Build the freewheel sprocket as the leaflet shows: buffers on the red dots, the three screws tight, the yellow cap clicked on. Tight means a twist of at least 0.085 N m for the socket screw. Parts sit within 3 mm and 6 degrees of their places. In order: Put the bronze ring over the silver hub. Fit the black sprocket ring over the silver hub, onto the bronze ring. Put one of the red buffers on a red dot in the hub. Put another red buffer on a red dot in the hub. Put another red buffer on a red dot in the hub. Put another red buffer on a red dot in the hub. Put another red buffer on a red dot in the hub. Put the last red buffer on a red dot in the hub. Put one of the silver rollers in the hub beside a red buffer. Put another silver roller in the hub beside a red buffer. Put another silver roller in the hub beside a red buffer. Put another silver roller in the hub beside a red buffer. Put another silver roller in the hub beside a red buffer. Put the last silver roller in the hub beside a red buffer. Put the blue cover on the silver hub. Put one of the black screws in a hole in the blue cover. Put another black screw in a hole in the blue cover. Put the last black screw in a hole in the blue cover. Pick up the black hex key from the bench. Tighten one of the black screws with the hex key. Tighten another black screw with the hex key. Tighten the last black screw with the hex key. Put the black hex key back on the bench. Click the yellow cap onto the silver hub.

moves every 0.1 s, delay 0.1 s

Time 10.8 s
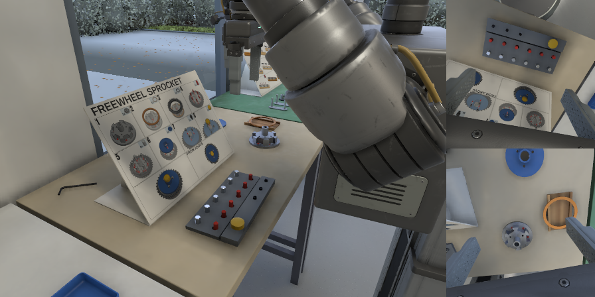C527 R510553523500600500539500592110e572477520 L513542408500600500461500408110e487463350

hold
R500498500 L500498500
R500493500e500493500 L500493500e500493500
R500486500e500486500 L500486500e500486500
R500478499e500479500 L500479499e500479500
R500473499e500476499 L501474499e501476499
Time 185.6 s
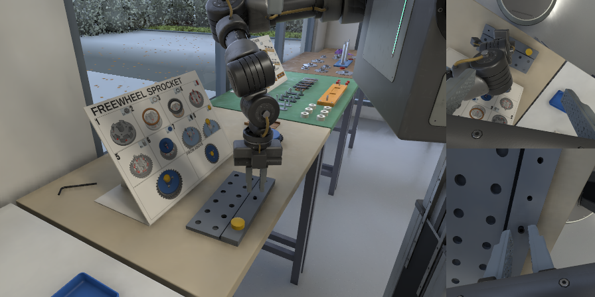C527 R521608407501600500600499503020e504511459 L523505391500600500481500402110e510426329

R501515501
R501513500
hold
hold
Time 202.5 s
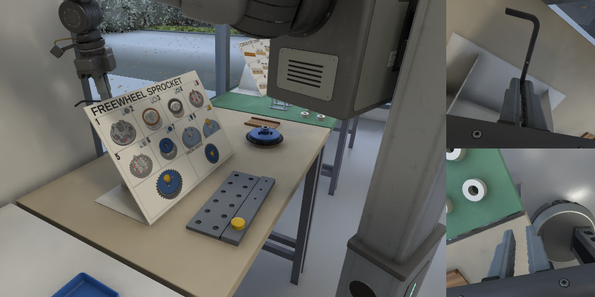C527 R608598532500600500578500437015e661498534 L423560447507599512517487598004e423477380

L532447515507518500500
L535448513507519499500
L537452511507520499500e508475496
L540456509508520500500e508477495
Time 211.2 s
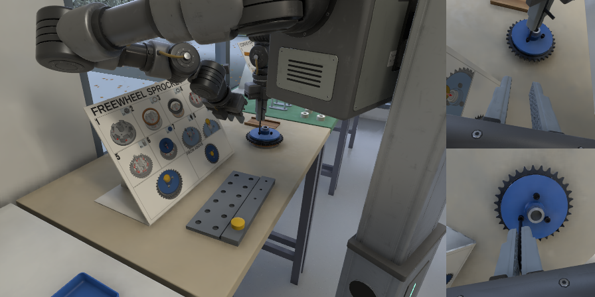C527 R533595494499600500596501529004e565487530 L511583464536571561586500449024e427517399

R500504501500505500500
R500503500
hold
hold
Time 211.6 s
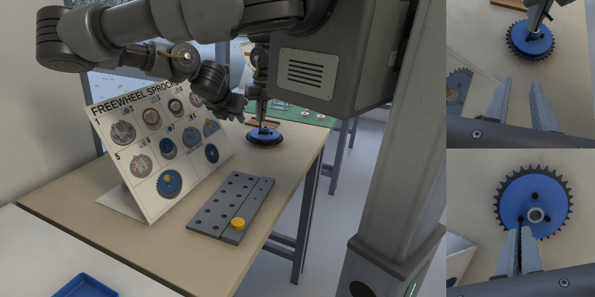C527 R533596494499600500597501524004e565488530 L512583464536571561586500449024e427518398

R500502501500523500500
R500501501500546500500
R500501501500561500500
R500501500500563500500e501507501
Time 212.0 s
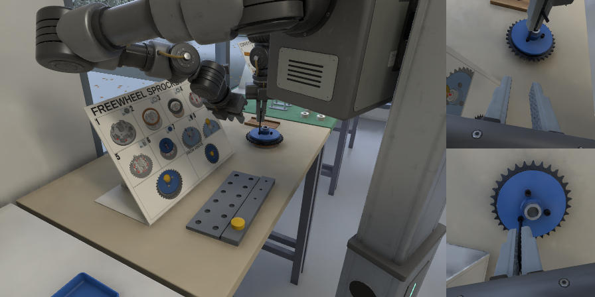C527 R533596495500600500599501488004e566489530 L511583464536571561586500449024e427518398

R500501500500564500500
R500501500500564500500
R500501500500564500500
R500501501500563500500
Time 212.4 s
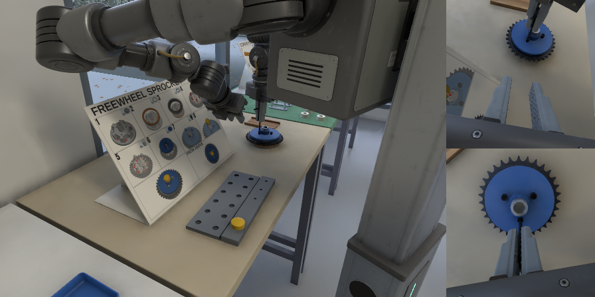C527 R533596495500600501558501418004e567492531 L511583464536571561586500449024e427518398

R500501501500564500500
R500501501500564500500e504507502
R500501500500564500500
R501501500500564500500
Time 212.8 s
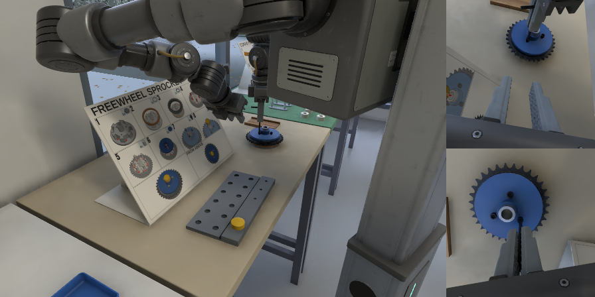C527 R533596495500600500489500401004e569496532 L511583464536571561586500449024e427517398

R501501500500563500500
R501501501500563500500e505508503
R500500501500563500500
R501500501500563500500
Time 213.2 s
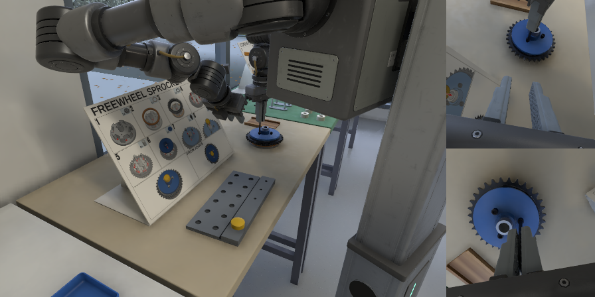C527 R533596495500600499413500450004e570499533 L511583464536571561586500449024e427518398

R501500500500563500500
R501500500500563500500e502502501
R501500500500563499500e497492499
R501500500500563499500
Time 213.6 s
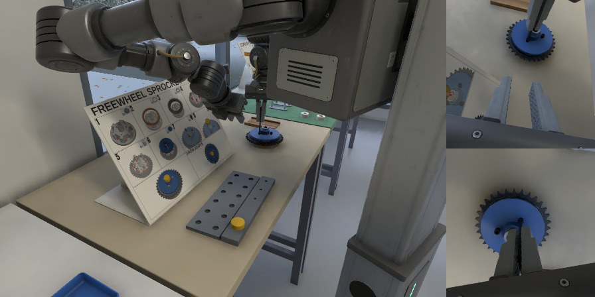C527 R533596495499600499402500520004e572502534 L511583464536571561586500449024e427517399

R501500500500564499500
R501500500500563499500e501507500
R502500499500563499500e498500499
R502500499500563500500e497493499
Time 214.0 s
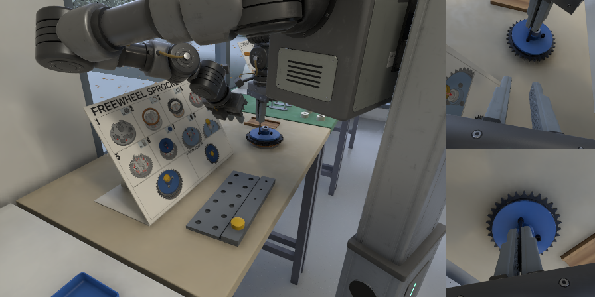C527 R533596495499600499457500590004e572502534 L511583464536571561586500449024e427517399

R502500499500564500500
R501500499499560499500
R501500499499540499500
R501500499499519499500
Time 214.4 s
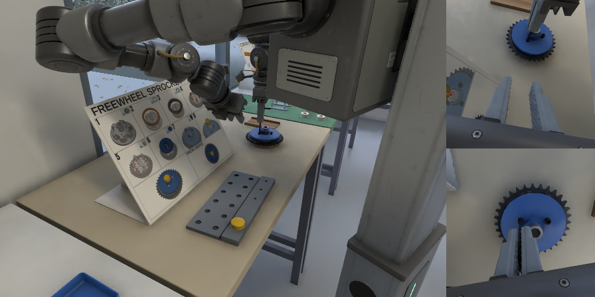C527 R533596495499600500535500594004e572502534 L511583464536571561586500449024e427518399

hold
hold
hold
R501496499500492500500
R501494499500483500500e499490500
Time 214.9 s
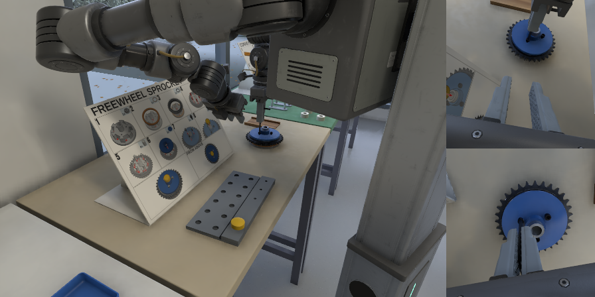C527 R533596495499600500543500590004e572503534 L511583464536571561586500449024e427518399

R500494500500464500500e498487499
R500497500500447500500
R500499500500436499500
R500500500500433499500 L500500500
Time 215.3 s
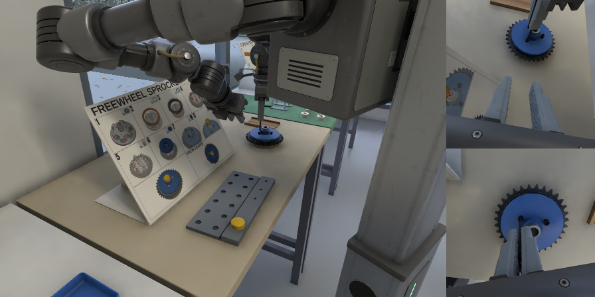C527 R533595495499600500503500600004e571499534 L512583464536571561586500449024e427518398

R500500501500433500500e497490499
R500500501500432500500
R500499501500432500500
R500499500500433500500
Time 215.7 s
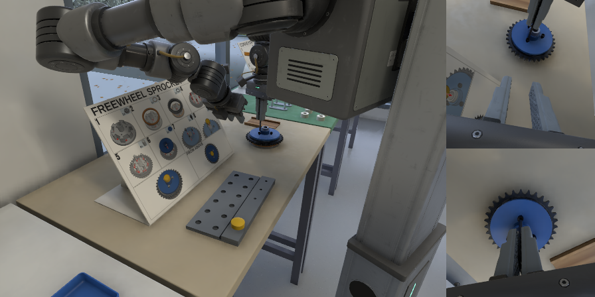C527 R533595495500600499425500566004e570496533 L511583464536571561586500449024e427518398

R499499500500433500500e495489497
R499500500500433500500
R499500500500433500500
R500500500500433500500
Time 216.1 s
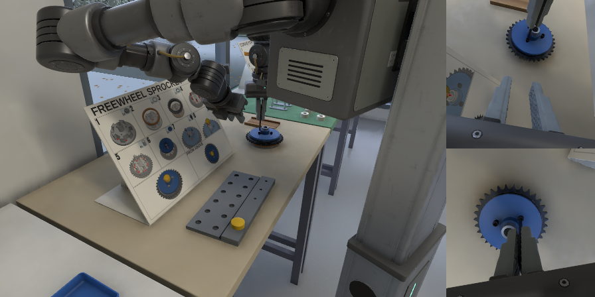C527 R533595495501600500400501495004e568493532 L512583464536571561586500449024e427518399

R500500500500433500500e494490496
R500500500500433500500
R499499500500433500500
R500500499500432500500e495491495
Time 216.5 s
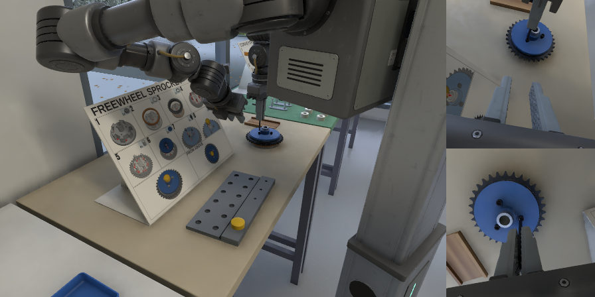C527 R532595495501600500449501414004e566489531 L512583464536571561586500449024e427517398

R500500499500433500500
R500500499500433500500
R500499499499433500500e500499500
R501500499500433500500
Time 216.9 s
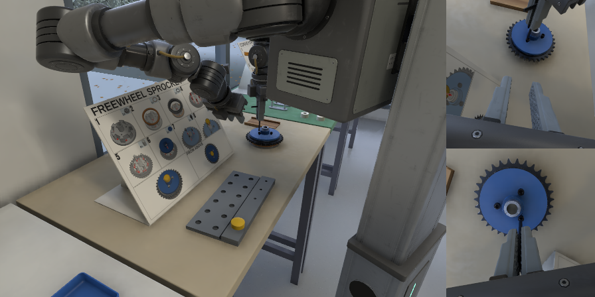C527 R532595495500600501535501406004e564486529 L511583464536571561586500449024e427517399

R501500500500433500500
R501500499500433500500e501501501
R500499500500434500500e504504503
R500500499500437500500
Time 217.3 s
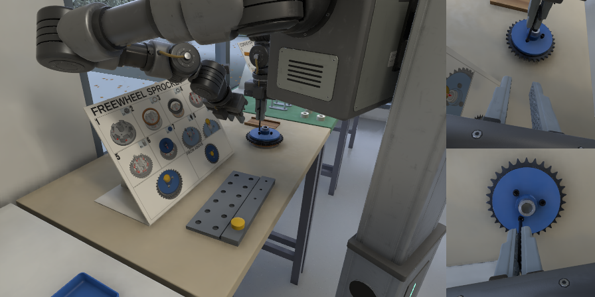C527 R533595495500600501594501467004e564486529 L512583464536571561586500449024e427518399

R501500500500458500500
R500500500500480500500
hold
R500500500
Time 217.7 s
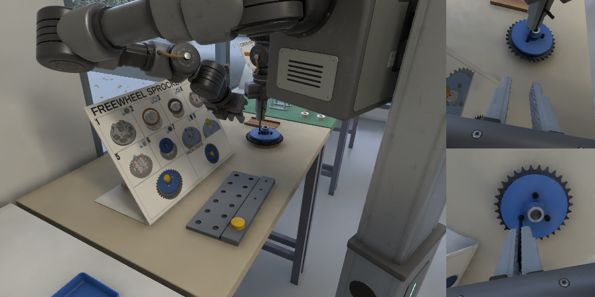C527 R533595495499600500597501526004e565486529 L512583464536571561586500449024e427518399

hold
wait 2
R501500501
hold
hold
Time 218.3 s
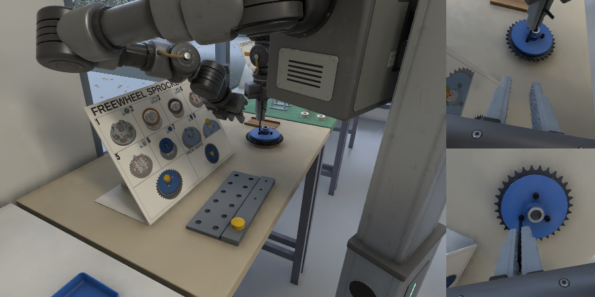C527 R533595495499600500597501526004e565486529 L512583464536571561586500449024e427518399

hold
R500501500
R500503500
R500504500500503500500
R500504500500509500500
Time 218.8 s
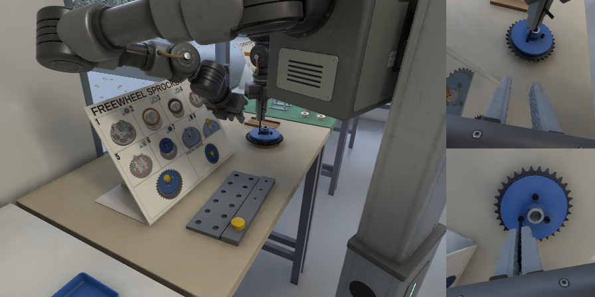C527 R533595495499600500597501526004e565487530 L512583464536571561586500449024e427518399

R500503500500528500500
R500501500500547500500
R500500499500560500500
R499500499500563500500e502508502
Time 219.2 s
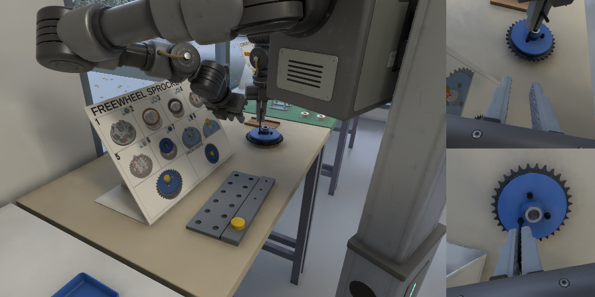C527 R533596495500600501600500494004e565489530 L512583464536571561586500449024e427518399

R499501500500563500500
R499501500500563500500
R499501500500563501500
R500500501500564501500e505507503
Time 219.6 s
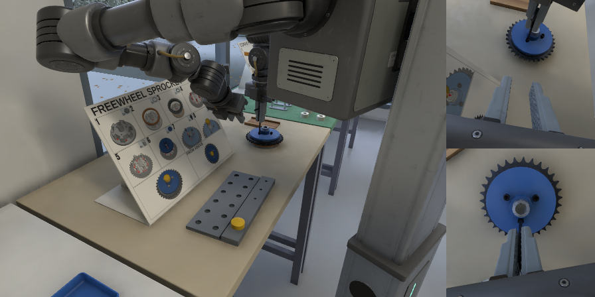C527 R533596495501600501571500430004e566492531 L512583464536571561586500449024e427518399

R499500501500564501500
R499501501500563500500
R500501501500563500500
R500501501501564500500
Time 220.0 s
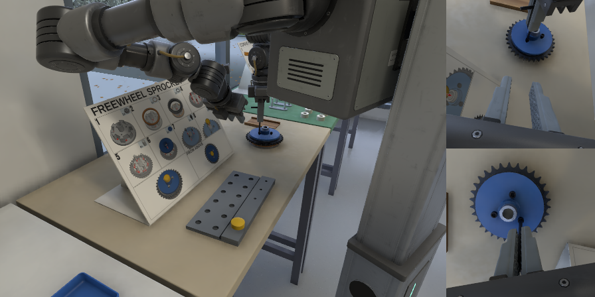C527 R533596495501600500485500401004e568495532 L512583464536571561586500449024e427518398

R500501501501563500500e505508503
R501501501501563500500
R501501501501563500500
R501501501501563500500e504508502
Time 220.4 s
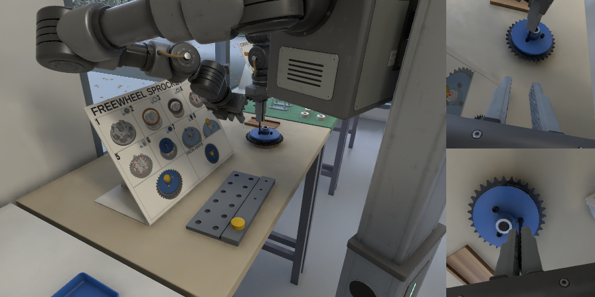C527 R533596495501600499417500444004e570499533 L512583464536571561586500449024e427518398

R501501501500564500500
R501501501500564500500
R501501501500564500500e500498500
R501501500501563499500e495493498
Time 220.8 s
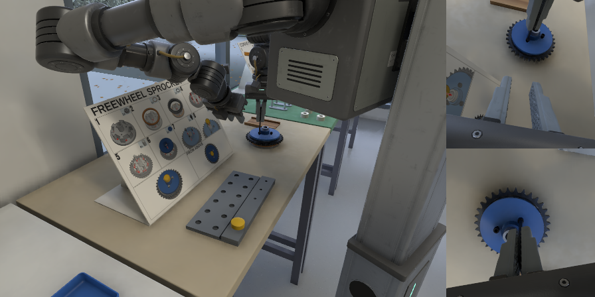C527 R533596495500600499403500524004e573503535 L511583464536571561586500449024e427518398

R501501500501563499500
R501501500500563499500
R501501500500563499500e500503500
R501501500499563500500e498496499
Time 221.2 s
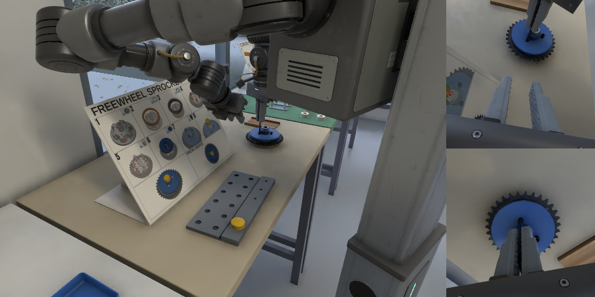C527 R533596495499600500443500582004e572502534 L511583464536571561586500449024e427518399

R501501500500563500500
R501501499500560500500e498500499
R501501499500540499500
R501501499499519499500
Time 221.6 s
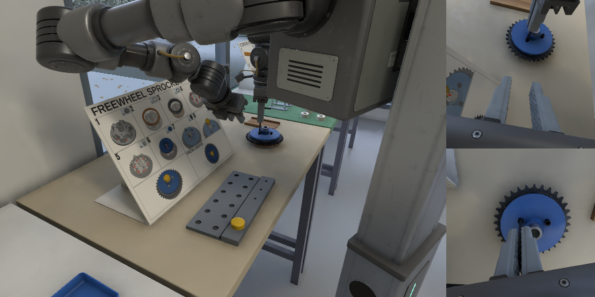C527 R533596495498600500531500595004e572502534 L512583464536571561586500449024e427518399

hold
hold
R501497499500493500500
R501495500500483500500
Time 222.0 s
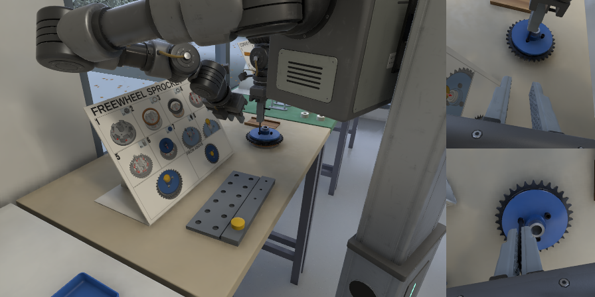C527 R533596495499600500547500588004e572502534 L511583464536571561586500449024e427518399

R501494500500463499500
R500497500500446499500
R500499500500436500500e497491499
R500500501500433500500
